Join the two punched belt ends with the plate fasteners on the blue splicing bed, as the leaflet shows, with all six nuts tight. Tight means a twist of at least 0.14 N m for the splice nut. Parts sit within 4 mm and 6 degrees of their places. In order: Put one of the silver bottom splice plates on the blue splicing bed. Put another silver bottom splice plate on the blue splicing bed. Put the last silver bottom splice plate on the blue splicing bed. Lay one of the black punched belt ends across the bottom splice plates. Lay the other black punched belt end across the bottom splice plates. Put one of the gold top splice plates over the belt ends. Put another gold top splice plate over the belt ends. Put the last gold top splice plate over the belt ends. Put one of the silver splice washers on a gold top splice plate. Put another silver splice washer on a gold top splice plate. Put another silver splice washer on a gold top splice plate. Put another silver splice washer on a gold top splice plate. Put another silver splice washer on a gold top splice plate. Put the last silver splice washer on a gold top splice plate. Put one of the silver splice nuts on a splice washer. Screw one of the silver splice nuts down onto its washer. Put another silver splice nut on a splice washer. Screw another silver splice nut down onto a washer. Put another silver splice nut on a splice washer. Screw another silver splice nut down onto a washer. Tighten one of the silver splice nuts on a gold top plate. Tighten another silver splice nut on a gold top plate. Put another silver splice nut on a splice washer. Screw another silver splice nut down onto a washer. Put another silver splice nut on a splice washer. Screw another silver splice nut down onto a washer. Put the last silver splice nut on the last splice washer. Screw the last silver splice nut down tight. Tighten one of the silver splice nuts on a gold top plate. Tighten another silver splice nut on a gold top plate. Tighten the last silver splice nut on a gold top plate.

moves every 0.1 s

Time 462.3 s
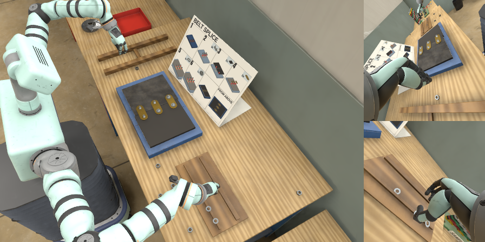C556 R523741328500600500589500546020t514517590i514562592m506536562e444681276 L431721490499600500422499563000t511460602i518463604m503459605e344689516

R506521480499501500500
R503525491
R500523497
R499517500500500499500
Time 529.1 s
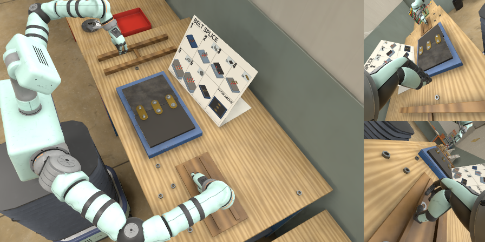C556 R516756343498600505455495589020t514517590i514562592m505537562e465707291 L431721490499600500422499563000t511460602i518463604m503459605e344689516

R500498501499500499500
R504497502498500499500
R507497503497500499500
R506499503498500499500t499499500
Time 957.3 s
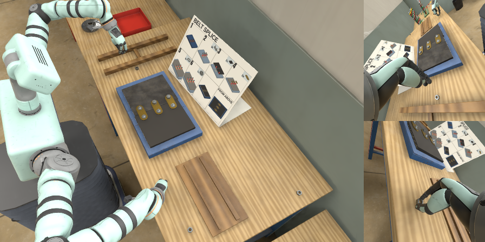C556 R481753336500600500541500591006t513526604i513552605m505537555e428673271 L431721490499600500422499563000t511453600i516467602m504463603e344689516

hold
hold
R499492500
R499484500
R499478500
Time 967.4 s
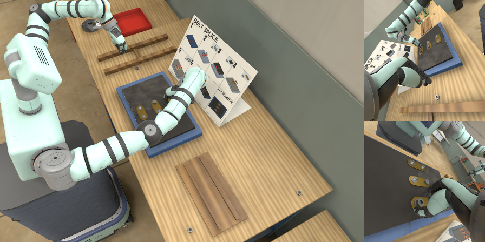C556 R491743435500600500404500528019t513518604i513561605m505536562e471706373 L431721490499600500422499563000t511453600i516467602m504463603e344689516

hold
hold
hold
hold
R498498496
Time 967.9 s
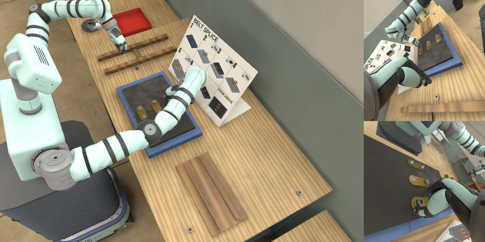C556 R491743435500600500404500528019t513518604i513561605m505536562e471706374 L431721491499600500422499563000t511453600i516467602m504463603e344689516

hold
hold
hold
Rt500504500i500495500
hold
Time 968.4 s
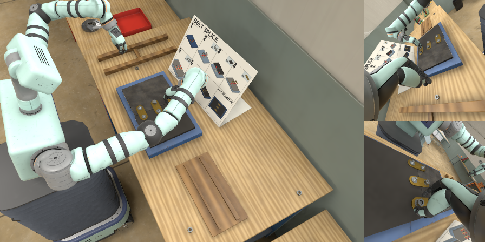C556 R491743435500600500404500528018t513518604i513560605m505536562e471706373 L431721491499600500422499563000t511453600i516467602m504463603e344689516

Ri500495500
Rt500503500i500495500
Rt500503500i500495500
Ri500495500
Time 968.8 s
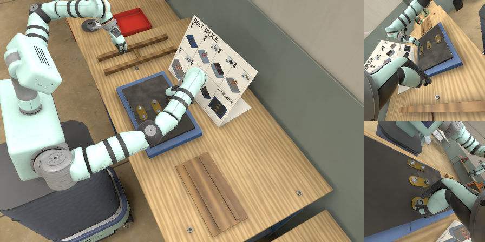C556 R491743435500600500404500528011t513522604i513555605m505536562e471706373 L431721491499600500422499563000t511453600i516467602m504463603e344689516

Rt499503500i500495500
Rt499503500i500495500
Ri500499500
R499499497t501502499i501496498
Rt501506498i501492497m500500498
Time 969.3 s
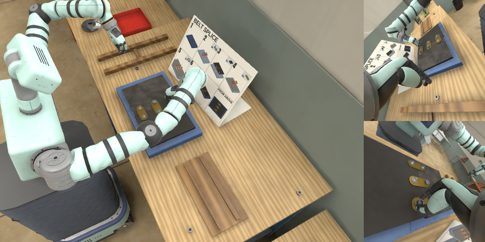C556 R491743435500600500404500528007t512524604i513551606m505536562e472706373 L431721491499600500422499563000t511453600i516467602m504463603e344689516

Rt501509497i502488496m500500497
R499498498500507500500
R499498498500518500500m500500497
R499498498500531500500t501509498m500500497
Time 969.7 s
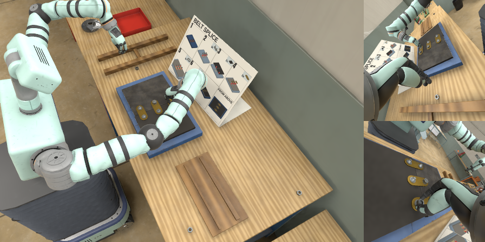C556 R491743435500600499408500540006t512525604i513550605m505537559e474708368 L431721491499600500422499563000t511453600i516467602m504463603e344689516

R499498498500543500500t502509498
R500498497501549499500m500500497
R500499497501552499500
R500499498502552500500
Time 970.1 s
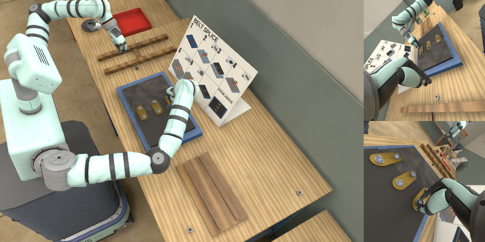C556 R490743435501600498457502590005t512526604i513551606m506537556e479713348 L431721491499600500422499563000t511453600i516467602m504463603e344689516

R500499498502552500500t503507498m500500498
R500499497501552500500
R500499497501551500500
R500499497501551500500m500501498
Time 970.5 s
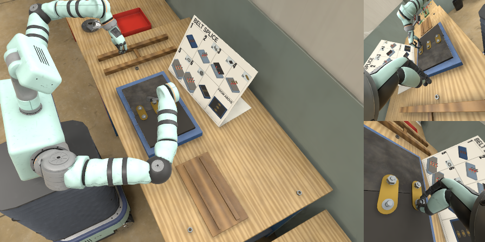C556 R490743435500600499533501594005t513527603i513552606m506537554e481706339 L431721491499600500422499563000t511453600i516467602m504463603e344689516

R500499497501552500500
R499499497501552499500t501505499
R499499497500552499500
R499499497499552499500
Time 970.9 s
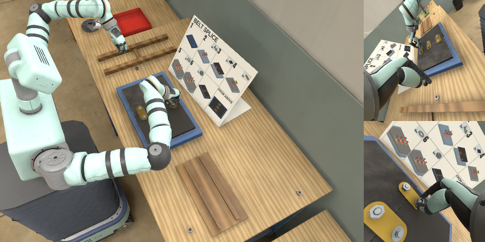C556 R491744435499600500590500543005t514527604i513552606m506538552e480698349 L431721491499600500422499563000t511453600i516467602m504463603e344689516

R498498497499552499500
R498498498499547499500
R498498498500537499500t498506499
R497498497500524499500t498506498
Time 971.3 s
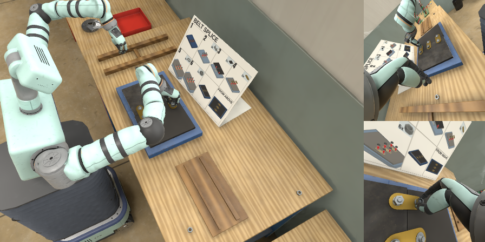C556 R491744435500600500597500476006t515527604i513551606m506538552e474688366 L431721491499600500422499563000t511453600i516467602m504463603e344689516

R497498498499511500500
R498498498
R498498498500500500500
hold
hold
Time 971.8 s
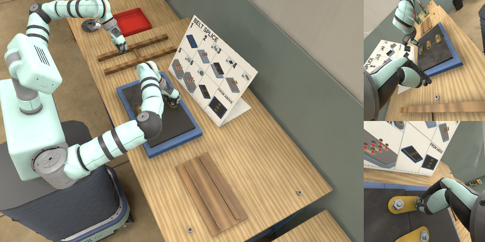C556 R491743435500600500594500467006t514526604i513551606m506538552e472686368 L431721491499600500422499563000t511453600i516467602m504463603e344689516

Rt499503499i501494498
Rt500499500i500499500
R498499498i500501500
R498499498t500498500i500501500
Rt500498500i500502499
Rt500497500i500502499
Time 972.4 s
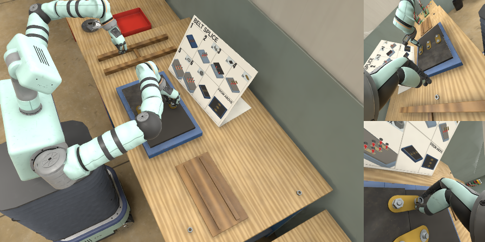C556 R490744435500600500595500467009t514525604i513554606m506538552e472687368 L431721491499600500422499563000t511453600i516467602m504463603e344689516

Rt500493500i500508499m500499504
Rt499494501m500498506
Ri500505500m500499507
Rm500500505
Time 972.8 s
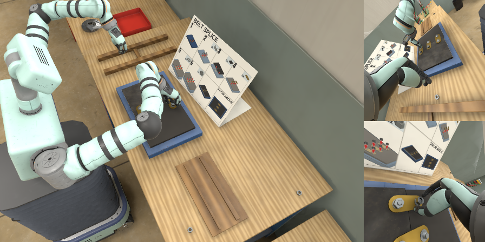C556 R490744435500600500595500467018t514518604i513561605m506536558e472687368 L431721491499600500422499563000t511453600i516467602m504463603e344689516

R499498498500494500500t499499500m500501504
R499498498500482500500
R500499498500469500500
R500499498500458500500
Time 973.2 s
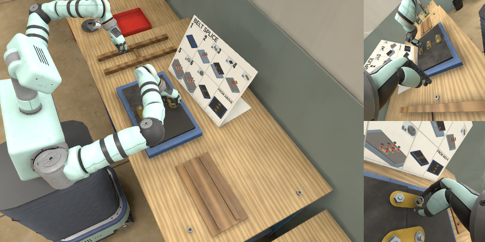C556 R490744435500600499600500493019t513517605i513562605m506537562e476690362 L431721491499600500422499563000t511453600i516467602m504463603e344689516

R500499498501451500500
R500499498501448501500
R500498499500448500500
R499498499501449500500
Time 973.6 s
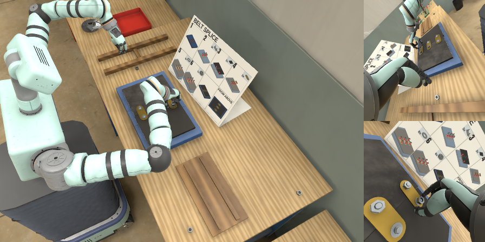C556 R490744434500600499576501565020t513517605i513562605m506537562e480702345 L431721490499600500422499563000t511453600i516467602m504463603e344689516

R499498499501448501500
R500499499501448501500
R501499499501449501500
R500498499501449501500
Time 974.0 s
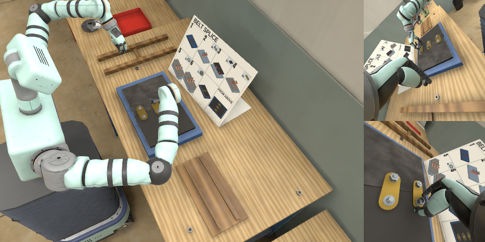C556 R491744434501600499508501600020t513517605i513562605m506537562e480709340 L431721491499600500422499563000t511453600i516467602m504463603e344689516

R499498499501449501500
R499499499500448500500
R499499500500448500500
R498498500500449500500
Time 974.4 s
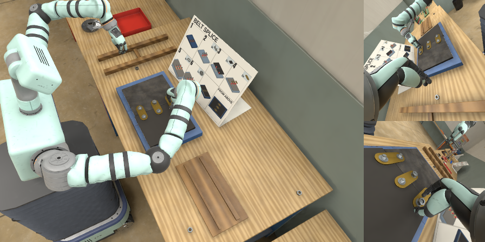C556 R491744434500600500435500576020t513517605i513562605m506537562e478712353 L431721491499600500422499563000t511453600i516467602m504463603e344689516

R498498499500454500500
R499498499499463500500
R499498498499476499500e482491539
R499498498499490499500e489497521
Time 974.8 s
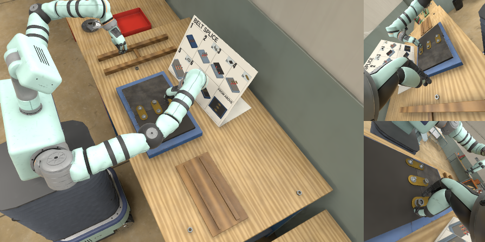C556 R491743435499600501406499533020t513517605i513562605m506537562e472707372 L431721491499600500422499563000t511453600i516467602m504463603e344689516

hold
R499499497499500499500
hold
hold
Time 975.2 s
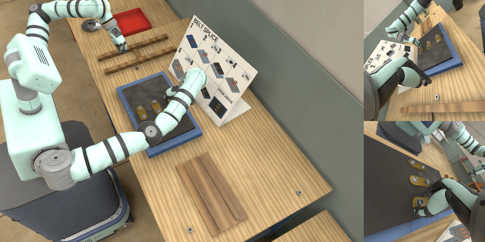C556 R491744434500600500404500528020t513517605i513562605m506537562e471707373 L431721491499600500422499563000t511453600i516467602m504463603e344689516

Rt500505500i500496500
hold
Rt500505500i500496500
Rt500504500i500496500
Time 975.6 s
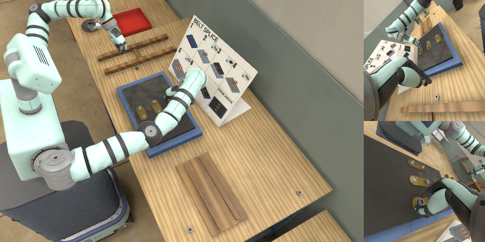C556 R491743435500600500404500528013t513522605i513558605m506537562e471707373 L431721491499600500422499563000t511453600i516467602m504463603e344689516

Rt500504500i500496500
Rt500504500i500496500
Rt500504500i500496500
Rt500504500i500496500
Rt500499500i500496500
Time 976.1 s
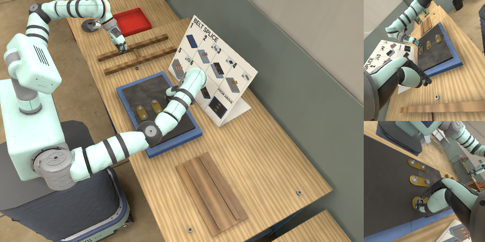C556 R491743435500600500404500528007t513526605i513553605m506537562e471707373 L431721491499600500422499563000t511453600i516467602m504463603e344689516

Rt500504499i500497499
R499499499t500508498i501494498m500500498
Rt501512496i502491496m500500497
R499498498500506500500
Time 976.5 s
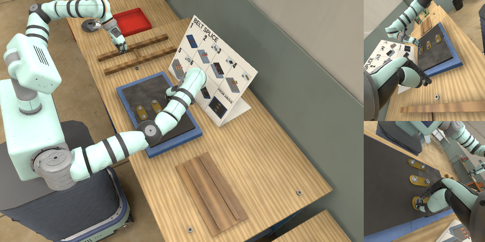C556 R491744435500600500404500529005t514527604i514552605m506537560e471707374 L431721491499600500422499563000t511453600i516467602m504463603e344689516

R498498498500518500500t500511497i501490497m500500497
R499498497500531500500t500511497
R499498497501542500500m500500497
R499498498501549500500
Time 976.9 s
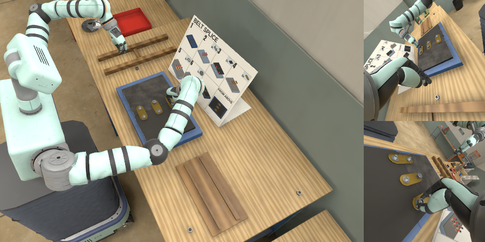C556 R491743434501600499432501573005t512528604i513552605m506537557e477713358 L431721491499600500422499563000t511453600i516467602m504463603e344689516

R499498498501552500500
R500499498501552500500t503510497i502489497m500500498
R500499498501551500500
R500498498501551500500
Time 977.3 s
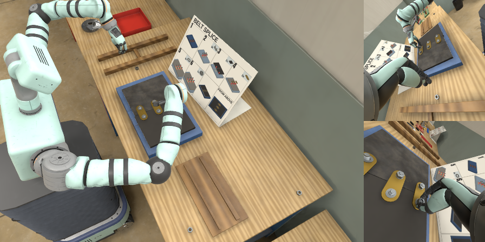C556 R491744435500600499504501600004t513528604i513553606m506537555e480713342 L431721491499600500422499563000t511453600i516467602m504463603e344689516

R500498498501552500500t502509497m500500498
R500499498501552500500
R500499498500552499500
R500499498500552499500
